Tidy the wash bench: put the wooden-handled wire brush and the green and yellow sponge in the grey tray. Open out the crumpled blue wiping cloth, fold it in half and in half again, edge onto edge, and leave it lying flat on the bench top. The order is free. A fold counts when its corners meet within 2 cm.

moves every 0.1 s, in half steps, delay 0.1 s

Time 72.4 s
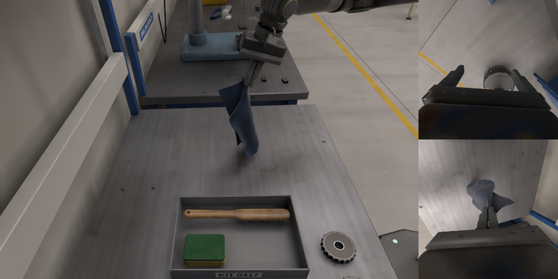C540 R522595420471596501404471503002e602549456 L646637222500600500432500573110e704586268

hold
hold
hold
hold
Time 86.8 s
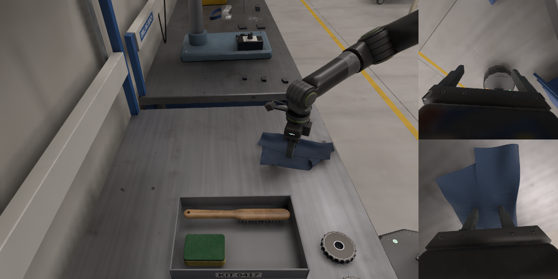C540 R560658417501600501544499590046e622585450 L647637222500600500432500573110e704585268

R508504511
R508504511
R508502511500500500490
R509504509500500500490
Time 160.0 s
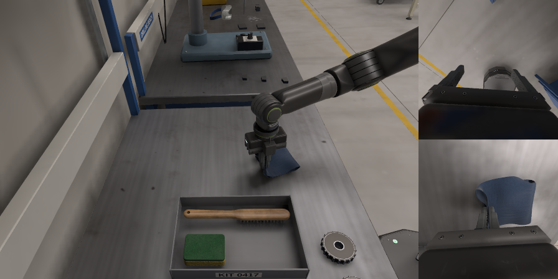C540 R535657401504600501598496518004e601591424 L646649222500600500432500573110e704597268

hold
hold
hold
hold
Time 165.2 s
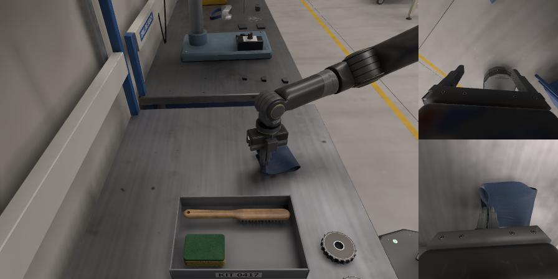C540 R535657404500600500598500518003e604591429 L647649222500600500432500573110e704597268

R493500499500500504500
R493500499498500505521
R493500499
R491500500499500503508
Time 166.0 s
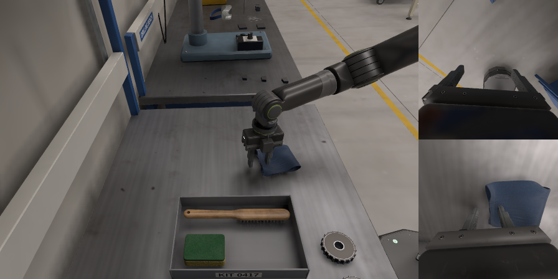C540 R530657403495600499598505519044e602591427 L646649222500600500432500573110e704597268

hold
hold
R504482500
R504466500498500501496
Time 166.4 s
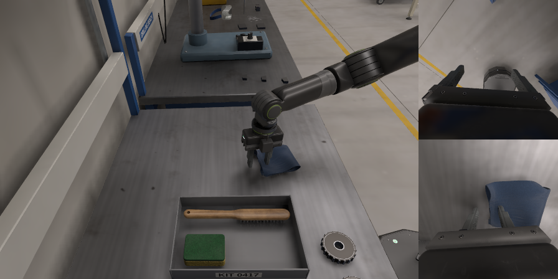C540 R530656403495600499598505519044e602590427 L646649222500600500432500573110e704597268

R506460499
R513462495500502500500
R531472490502500492500
R547486481503500485500
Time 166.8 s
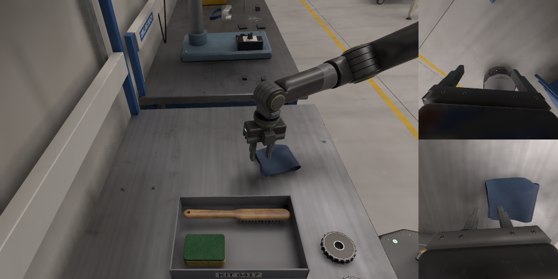C540 R532649402495600499598505518040e602589431 L646649222500600500432500573110e704597268

R549494478503500485500
R544496481501500486500
R527498487501500490500
hold
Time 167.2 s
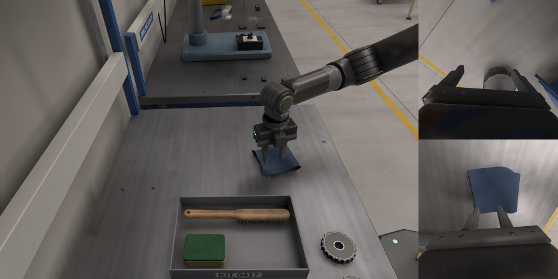C540 R541648398507600501598493518040e604590431 L646649222500600500432500573110e704597268

hold
R503496501
R503500501
R504518500
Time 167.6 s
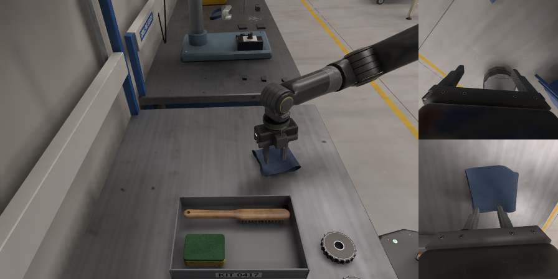C540 R541648398508600501598492518040e603591430 L646649222500600500432500573110e704597268

R504538498
R504538498
R504528498
R503514501
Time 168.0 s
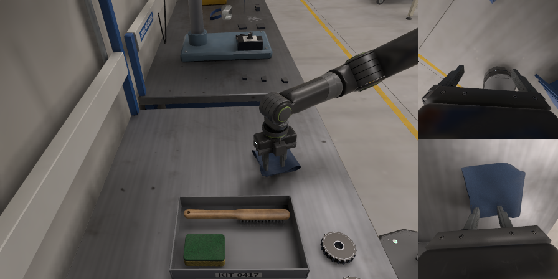C540 R542655397508600501598492518040e604593427 L646649222500600500432500573110e704597268

R505504502499500503514
R511502503
R516500505499500503527
R518500504500500504500
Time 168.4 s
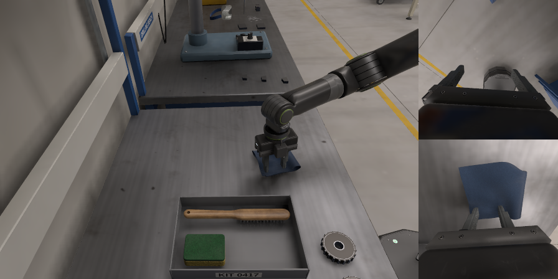C540 R542656398506600501598494519051e605594428 L647649222500600500432500573110e704597268

R520502503500500504522
R520500503499500503500
R518500504498502501510
R516500505
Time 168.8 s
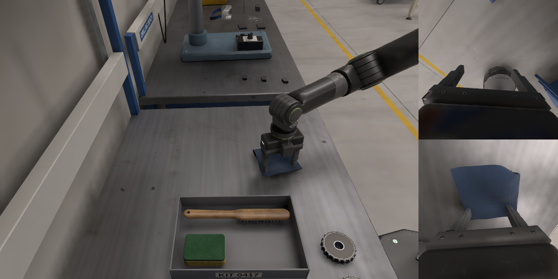C540 R546657398503600501598497519087e609595432 L646649222500600500432500573110e704597268

R515500503501500502506
R514500504
R513500502
hold
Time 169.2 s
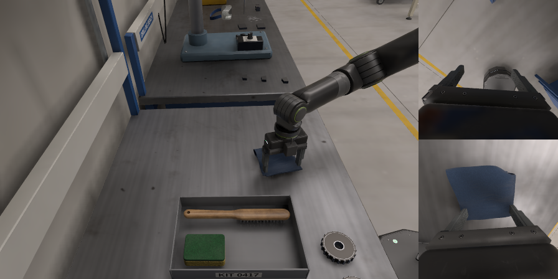C540 R548657399501600501598498518096e611596435 L646649222500600500432500573110e704597268

R505496502
R504482500
R503466501500500500490
R498458508499500498490
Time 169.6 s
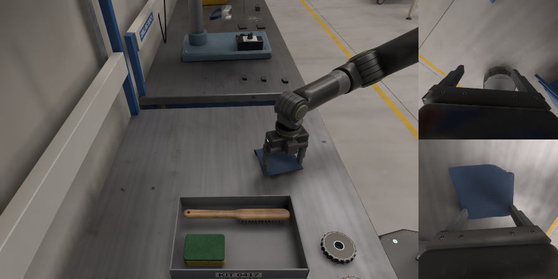C540 R548654399502600501598498518096e611595436 L646649222500600500432500573110e704597268

R493462517501500497464
R487474530500500496500
R479486541501500493500
R478492539502500495500
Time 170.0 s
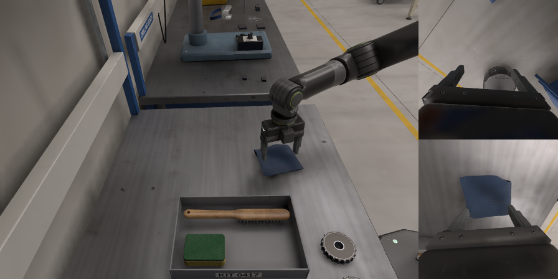C540 R546648404505600501598495518082e608591439 L646649222500600500432500573110e704597268

R483494532501500497500
R492496518501500497500
R499496507
hold
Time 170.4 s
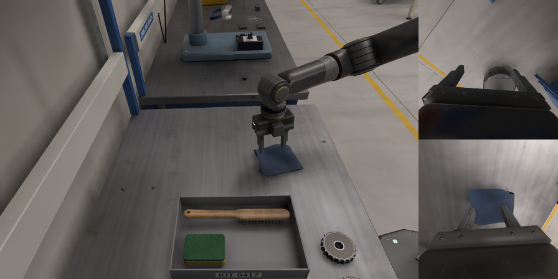C540 R542647410508600501598492518060e605587439 L646649222500600500432500573110e704597268

hold
hold
R504504498500490500490
R505510497501478497500
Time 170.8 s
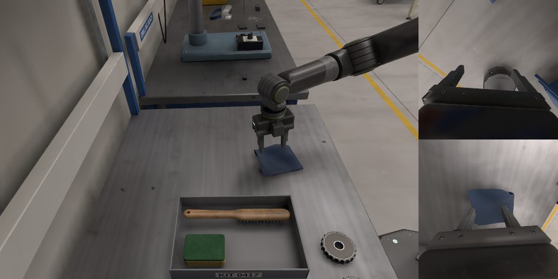C540 R542648410508600502598492519060e605587439 L646649222500600500432500573110e704597268

R506512494501470497500
R504514495501468497500
R504516495501476497500
R504516498502486499500
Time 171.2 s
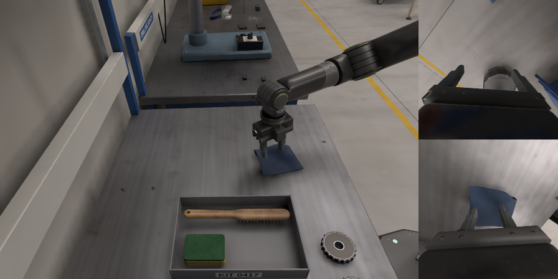C540 R542651409510599504591489540050e605589436 L646649222500600500432500573110e704597268

R504522500
R504524500
R503514501
R504502500498500501514
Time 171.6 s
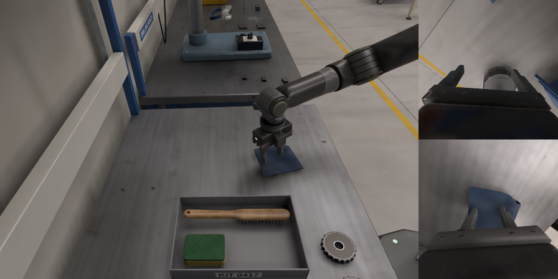C540 R542656408510599505589489544050e605591433 L646649222500600500432500573110e704597268

R511502503499500503500
R515502506498500505527
R518500508497500504500
R518500508497502504530
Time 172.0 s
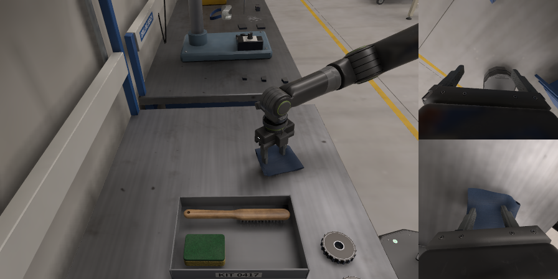C540 R544656409507600504589492544064e607592435 L646649222500600500432500573110e704597268

R515502508497502504500
R515502506499500503507
R514502504498500501500
R511502503
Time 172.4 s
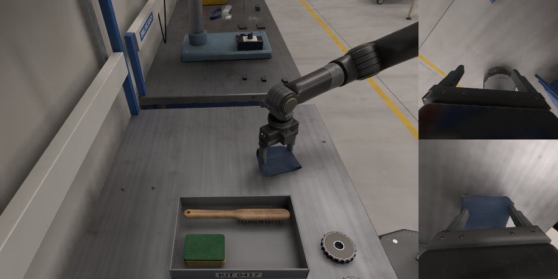C540 R546656410504600502590495544093e610592440 L646649222500600500432500573110e704597268

hold
R506496503
R506476503
R505456502
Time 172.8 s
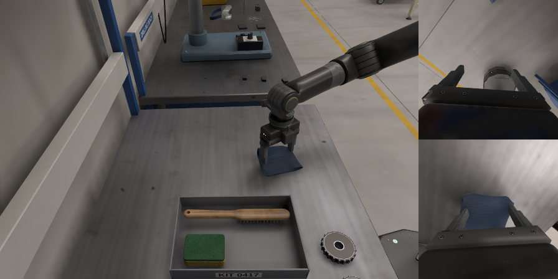C540 R547656411504600502590496544093e611591442 L646649222500600500432500573110e704597268

R504448500
R504452500
R504470500
R503488501
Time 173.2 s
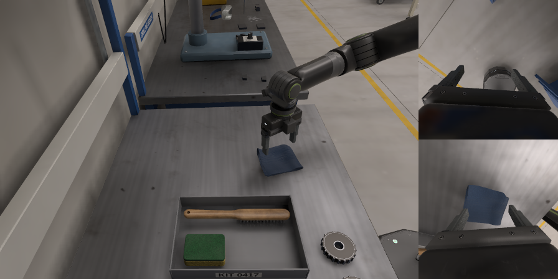C540 R547646411504600502590495544093e609587446 L646649222500600500432500573110e704597268

hold
hold
R504498498501500502500
hold
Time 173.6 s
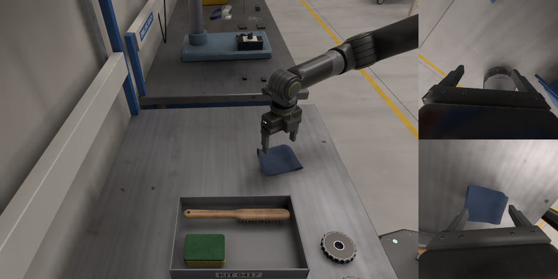C540 R547645411505600502590495544093e609586446 L646649222500600500432500573110e704597268

R494500494500504500460
R480506484498512501460
R466510475499518503460
R460512469499522503460
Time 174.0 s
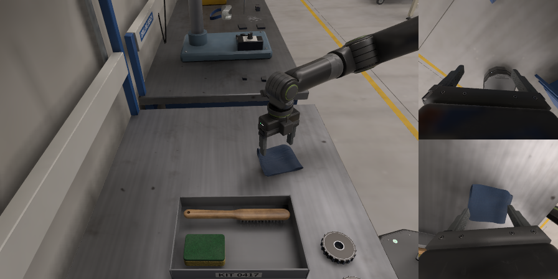C540 R544647408504600501592496538080e608587443 L647649223500600500432500573110e704597268

R463510470499520503469
R471508477499516503500
R481504485501512502500
R494500494501506502500
